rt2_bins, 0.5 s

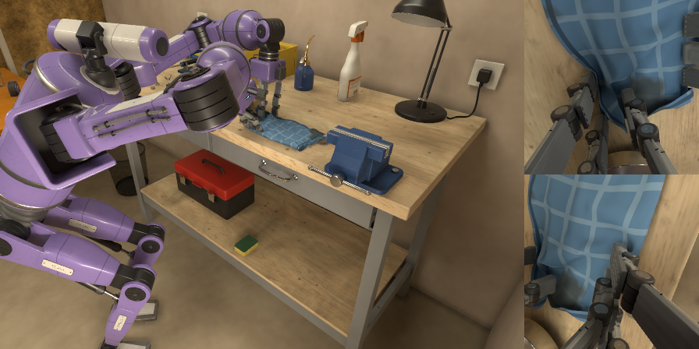R 547 95 917, 31 31 -90, -64 -63 -44, 0. L 591 189 930, -6 -6 -100, -68 -73 8, 24. Camera 517 -917 1397, 5 83 -55, 100 -6 0

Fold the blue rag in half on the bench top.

0 128 128 128 128 128 128 255 125 125 125 128 128 128 255
